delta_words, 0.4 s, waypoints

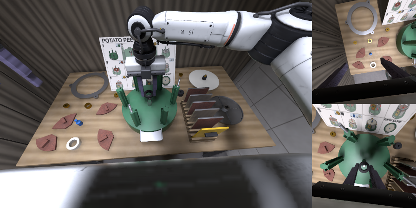R -34 362 305, 0 100 0, 100 0 7, 41. L -463 243 249, 0 100 0, 100 0 5, 128. Base. Head -3 56. Camera 527, 0 83 56, 100 0 0

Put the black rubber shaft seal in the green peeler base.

R down 38 tipaway 0 close 40 L right 0 B500500500 E500500
